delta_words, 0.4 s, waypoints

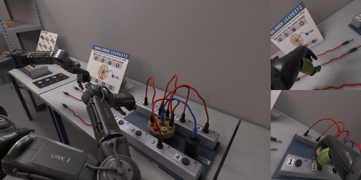R -44 451 588, 18 96 23, 77 -28 57, 13, tips 15 27 124, 15 67 125, 6 43 74, -10 40 66, -22 39 60. L -310 459 838, 1 99 -11, -55 -8 -83, 12, tips 15 -28 125, 15 -67 125, 7 -43 74, -10 -40 66, -21 -39 59. Base. Camera 602, -1 50 86, 100 2 0

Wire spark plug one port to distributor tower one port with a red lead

R left 68 down 27 away 90 tipnear 22 ccw 6 tipright 12t500500500i500499500m500500500r500500500l500500500 L left 119 down 23 away 96 tipaway 14 cw 2 tipleft 18 close 1t500500500i500500500m499500500r500500500l500500499
